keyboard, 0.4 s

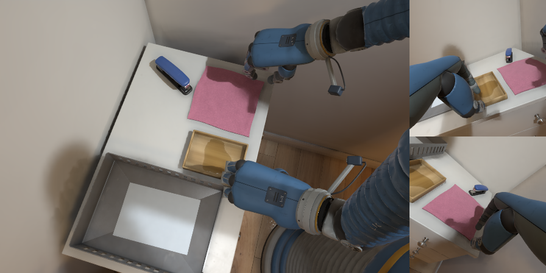R 180 761 443, 2 99 14, -96 -2 27, 13, tips 26 47 198, 28 103 200, 11 70 120, -18 65 107. L 104 749 140, -15 95 29, 95 22 -22, 12, tips 27 -47 198, 29 -101 200, 11 -70 120, -18 -65 107. Camera 817, 0 95 31, 100 0 0

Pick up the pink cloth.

R> a3 f21 s2 L> f24 x1
